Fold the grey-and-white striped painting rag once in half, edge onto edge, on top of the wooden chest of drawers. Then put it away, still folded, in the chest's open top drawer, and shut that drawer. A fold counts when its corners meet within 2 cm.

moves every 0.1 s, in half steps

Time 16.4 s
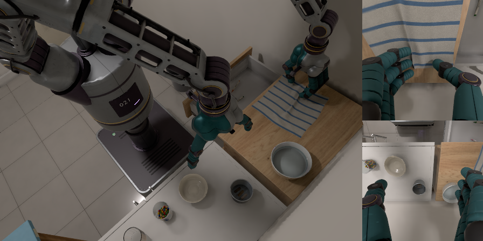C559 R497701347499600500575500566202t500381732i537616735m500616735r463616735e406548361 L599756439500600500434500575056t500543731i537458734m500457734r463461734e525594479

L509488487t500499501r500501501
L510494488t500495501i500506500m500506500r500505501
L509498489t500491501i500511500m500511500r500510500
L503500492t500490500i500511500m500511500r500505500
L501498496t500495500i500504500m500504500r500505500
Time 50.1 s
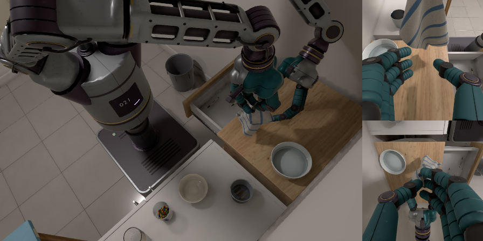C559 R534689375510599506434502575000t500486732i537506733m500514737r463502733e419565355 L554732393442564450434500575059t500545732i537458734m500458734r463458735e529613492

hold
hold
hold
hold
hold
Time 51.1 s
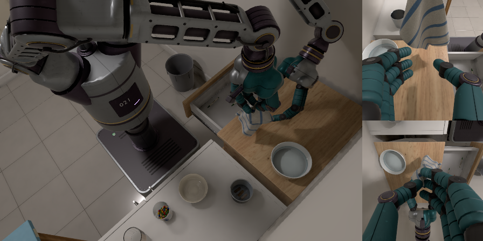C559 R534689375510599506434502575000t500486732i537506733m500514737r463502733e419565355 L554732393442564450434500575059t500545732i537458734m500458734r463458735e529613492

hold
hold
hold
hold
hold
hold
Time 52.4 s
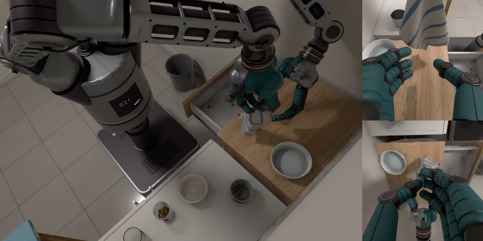C559 R533689374510599506438501578000t500486732i537506733m500514737r463502733e419565356 L555732392442564450434500575059t500545732i537458734m500458734r463458735e529613492

R489494498500538500500t500507497m500490496
R488496497500538500500t500508497i500499500r500499500
R489496498500536500500t500509496i500498499m500489495r500498499
R489496495500536500500t500511495m500488495
R491494496500536500500t500512495i500498499m500487495r500498499
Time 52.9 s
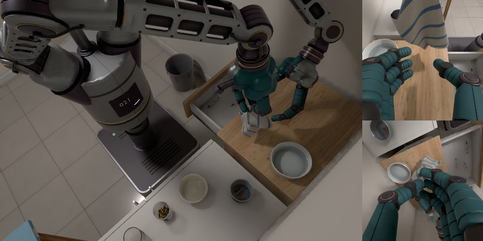C559 R531689373511599502470501595000t500486732i537505733m500514737r463500733e417559360 L554732393442564450434500576059t500545732i537458734m500458734r463458735e529613492

R491496496500536500500t500513495i500498499r500498499
R491496496498536499500
R491494496498536499500
R489494495499536502500
R488496497499536502500i500499500
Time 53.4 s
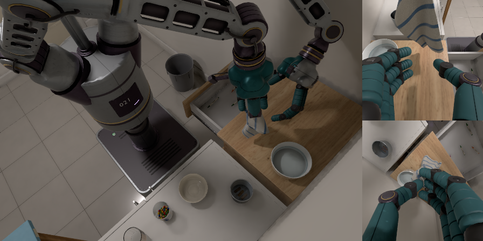C559 R530689372512599498505501600000t500487732i537503732m500514737r463499732e417555365 L554732393442564450434500576059t500545732i537458734m500458734r463458735e529613492

R489498498500536500500
R489496498500536500500
R491494496500536500500m500485495
R491494496499536502500
R491496496499536502500
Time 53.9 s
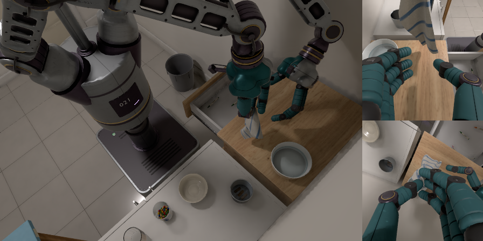C559 R528689371510599495536501593000t500487732i537502732m500515737r463499732e417553371 L554732393442564450434500575059t500545732i537458734m500458734r463458735e529613492

R491496496500536500500m500485494
R491496496498536499500
R491496496498536499500t500512494
R491496496500536500500
R490496493499534502500
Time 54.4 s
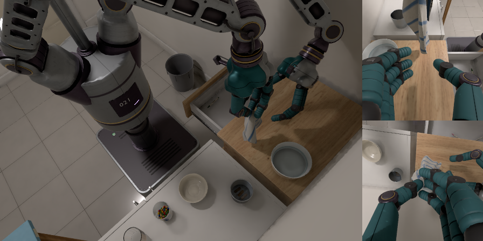C559 R526689369508599491569501572000t500487732i537502732m500515737r463499732e418551377 L554732393442564450434500576059t500545732i537458734m500458734r463458735e529613492

R494496498499520502500
hold
hold
Rt500508496i500501500m500487495r500501500
Rt500505498i500503501m500489496r500503501
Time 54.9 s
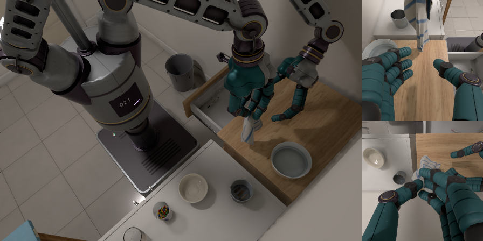C559 R525689369506599490575502566000t500487731i537502732m500515737r463499732e419551379 L554732393442564450434500575059t500545732i537458734m500458734r463458735e529613492

R496496499501500498500
hold
hold
R497496501
hold
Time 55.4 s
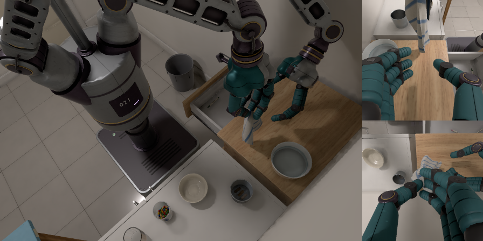C559 R525689369506599491575501566000t500487732i537505733m500514737r463501733e419551378 L554732393442564450434500575059t500545732i537458734m500458734r463458735e529613492

hold
hold
hold
hold
hold
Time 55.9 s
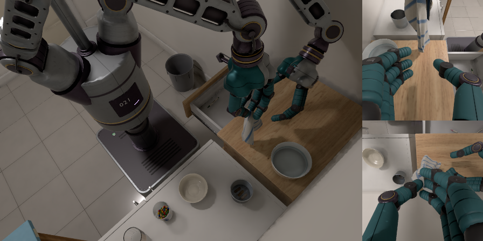C559 R525689369506599491575501566000t500487732i537505733m500514737r463501733e419551378 L554732393442564450434500575059t500545732i537458734m500458734r463458735e529613492

hold
hold
hold
hold
hold
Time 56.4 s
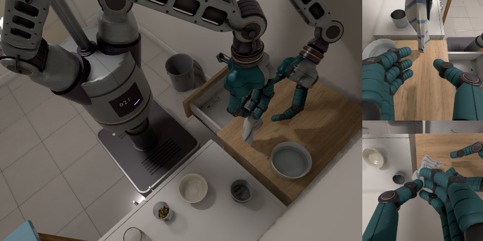C559 R525689369506599491575501566000t500487732i537505733m500514737r463501733e419551378 L554732393442564450434500575059t500545732i537458734m500458734r463458735e529613492

hold
hold
hold
hold
hold
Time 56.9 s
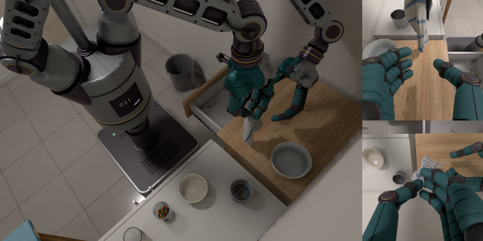C559 R525689369506599491575501566000t500487732i537505733m500514737r463501733e419551378 L554732393442564450434500575059t500545732i537458734m500458734r463458735e529613492

hold
hold
hold
hold
hold
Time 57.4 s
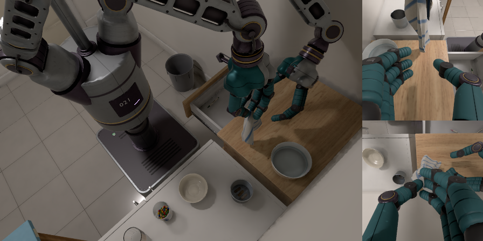C559 R525689369506599491575501566000t500487732i537505733m500514737r463501733e419551378 L554732393442564450434500575059t500545732i537458734m500458734r463458735e529613492

hold
hold
hold
hold
hold
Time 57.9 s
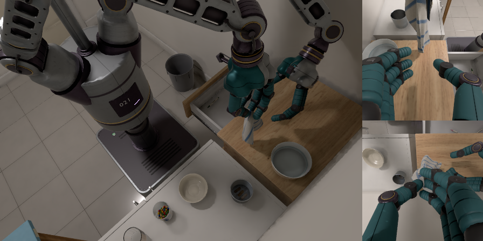C559 R525689369506599491575501566000t500487732i537505733m500514737r463501733e419551378 L554732393442564450434500575059t500545732i537458734m500458734r463458735e529613492

L485492490t500499500i500501500m500501500r500501500
L475490479t500494500i500507500m500506500r500507500
L467490471t500488500i500512500m500511500r500511500
L463488469t500499500i500501500m500499500r500501500
L463488469t500496499i500501499m500502499r500502499
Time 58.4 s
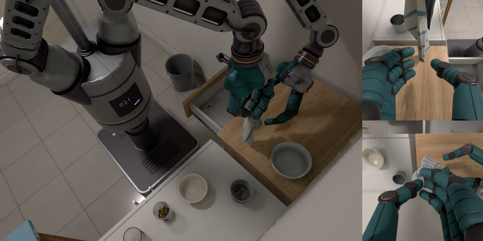C559 R525689369506599491575501566000t500487732i537505733m500514737r463501733e419551378 L547730386442564450434500575047t500539732i537464735m500463734r463464735e529610491

L468488472500500500500t500498500i500502500m500502500r500502500e502502494
L472490477t500496500m500504500r500505500
L478492483t500496501m500503501
L488492490t500500501i500500501m500499500r500501500
Lt500495498i500503499m500503499r500503499
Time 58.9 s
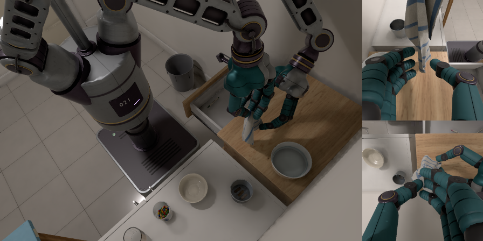C559 R525689369506599491575501566000t500487732i537505733m500514737r463501733e419551378 L542729381442565450434500576041t500536732i537467735m500466734r463468734e529608490

L497496501t500498500i500502500m500502500r500501500
Lt500493500i500508500m500508500r500506500
Lt500491501i500510501m500510501r500509501
Lt500498500i500501500m500501500r500501500
Lt500493498i500504498m500503499r500504499
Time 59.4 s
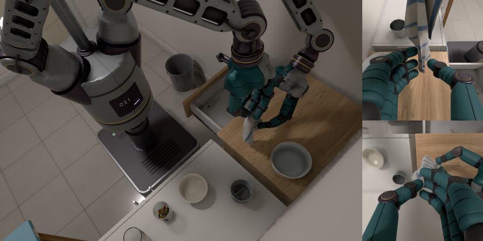C559 R525689369506599491575501566000t500487732i537505733m500514737r463501733e419551378 L542729381442564450434500576026t500528732i537474735m500473734r463474735e529608490

Lt500497500i500503500m500504500r500503500
Lt500496499i500504500m500503500r500503500
Lt500493498i500505499m500504499r500504499
Lt500500501i500501500m500502500r500501500
Lt500499500i500501500m500501500r500501500
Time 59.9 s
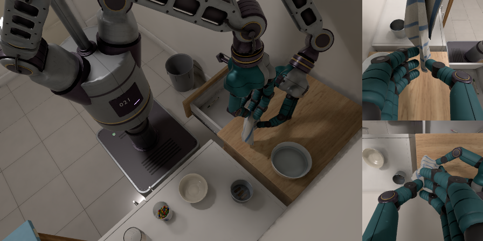C559 R525689369506599491575501566000t500487732i537505733m500514737r463501733e419551378 L542729381442564450434500576016t500523731i537479734m500478734r463478734e529608490

Lt500502502m500500501
Lt500497501i500504501m500504501r500504501
Li500504500
Lt500495500i500505500m500505500r500505500
Lt500495500i500506500m500506500r500506500
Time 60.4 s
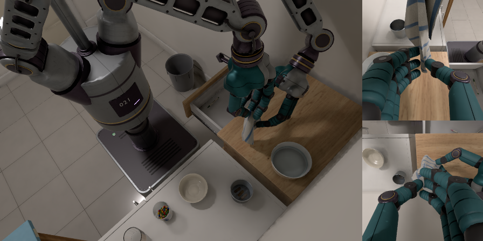C559 R525689369506599491575501566000t500487732i537505733m500514737r463501733e419551378 L542729381442564450434500576009t500520732i537483735m500482735r463482735e529608490

Lt500495500m500506500r500506500
Lt500495500i500505500m500506500r500506500
Lt500495500i500506500m500506500r500506500
Lt500495500i500506500m500506500r500506500
Lt500494500i500506500m500507499r500506500
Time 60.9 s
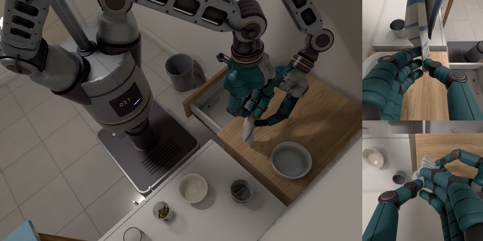C559 R525689369506599491575501566000t500487732i537505733m500514737r463501733e419551378 L542729381442564450434500576000t500516733i537492735m500487736r463491735e529608490

Lt500497498i500502499m500504498r500502499
Lt500490496i500504498m500508497r500504498
Lt500485493i500506497m500512495r500506497
Lt500483493i500507497m500513495r500507497
Li500505498r500505498
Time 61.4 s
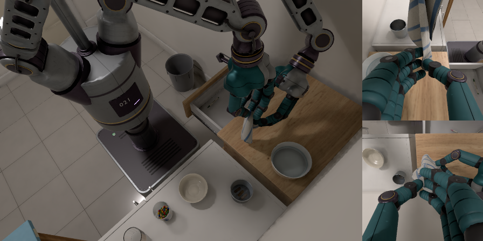C559 R525689369506599491575501566000t500487732i537505733m500514737r463501733e419551378 L542729381442564450434500576000t500514732i537499732m500486736r463499732e529608490

hold
hold
hold
hold
hold
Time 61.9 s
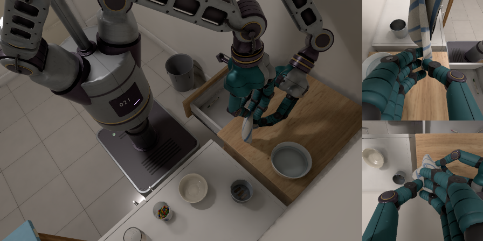C559 R525689369506599491575501566000t500487732i537505733m500514737r463501733e419551378 L542729381442564450434500576000t500513732i537500732m500486737r463500732e529608490

hold
hold
hold
hold
R500496500500492500500 L507492507501500498500
R502496501500484500500 L517486514502500497500
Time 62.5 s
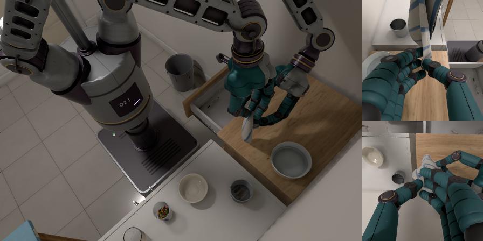C559 R526689369507599491573501569000t500487732i537505733m500514737r463501733e419551378 L544729382443565450434500575000t500513732i537500732m500486737r463500732e528608490

R503498499500480500500m500489496 L524482518503500495500
R504500501500478500500t500508497m500488496r500499500 L526482519506500494500
R506502502501476498500t500509496i500499500m500487495 L530480520507500493500
R511502502501474498500t500510496i500498500r500498500 L532478521507500493500
R511506502500472500500t500511495i500497499m500486495r500498499 L532480524508500491500
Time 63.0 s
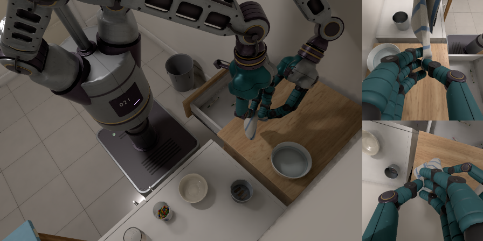C559 R528690369508599493557501582000t500487732i537504733m500514737r463500733e420553374 L552725387446570453434500575000t500513732i537500732m500485737r463500732e527602490

R513508506500470500500t500513494m500485494r500498499 L534480525509500489500
R516510505501468498500r500498499 L537478527510500488500
R517512507501468498500 L537480527510500488500
R519518508501466498500 L537480527512502486500
R522520510501466498500 L537484527513502484500
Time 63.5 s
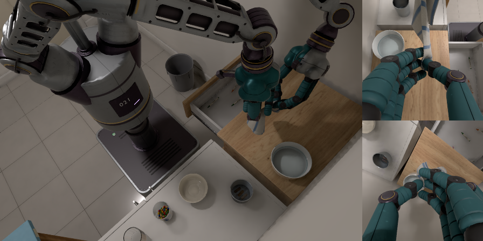C559 R534695371509600496526501597000t500487731i537502732m500514737r463498732e423560369 L564721395455581461434500575000t500513732i537500732m500485737r463500732e525594488

R524524511499466497500 L540484526515500484500
R526526512499466497500 L539486528515500484500
R527528518501464498500 L540486526514500483500
R530530517501464498500 L542490527514500483500
R531532518499466497500 L540492526515500484500
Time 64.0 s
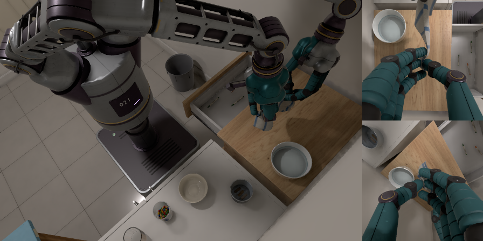C559 R543703376509600500491501600000t500487731i537502732m500514737r463498732e430571366 L577719403468591472434500575000t500512732i537500732m500485737r463500732e522587484

R533534519499468497500 L539494528517500482500
R533534522501468496500 L536496526517500482500e496490481
R535534520501468496500 L534498525517500482500
R533532522499468497500 L533500522515502481500
R533530522501470498500 L533500522514502483500
